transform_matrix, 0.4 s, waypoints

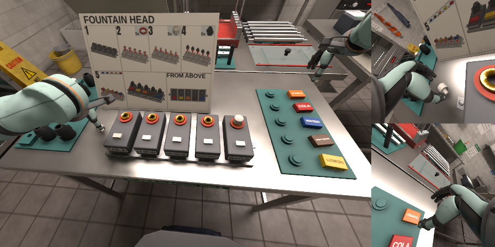R 678 -371 116, 0 0 -100, 96 -26 0, 59, tips 13 3 105, 18 75 105, 4 75 105. L 474 327 49, 1 0 -100, -67 -74 0, 43, tips 13 -11 105, 18 -67 105, 3 -67 106. Base. Head 5 37. Camera 226 8 404, 59 7 -81, 9 -100 -3
right matrix: 0.265 0.964 0.001 0.678 0.964 -0.265 -0.002 -0.371 -0.002 0.001 -1.000 0.116; gripper: 0.059; thumb: 0.013 0.003 0.105; index: 0.018 0.075 0.105; middle: 0.004 0.075 0.105
left matrix: 0.740 -0.673 0.010 0.474 -0.673 -0.740 -0.003 0.327 0.009 -0.005 -1.000 0.049; gripper: 0.043; thumb: 0.013 -0.011 0.105; index: 0.018 -0.067 0.105; middle: 0.003 -0.067 0.106
base: 0.000 0.000 0.000
head: 0.090 0.648

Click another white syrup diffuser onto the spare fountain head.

right matrix: 0.265 0.964 0.001 0.678 0.964 -0.265 -0.003 -0.370 -0.003 0.001 -1.000 0.116
left matrix: 0.605 -0.794 0.064 0.472 -0.789 -0.608 -0.090 0.330 0.110 0.004 -0.994 0.053; thumb: 0.013 -0.012 0.105
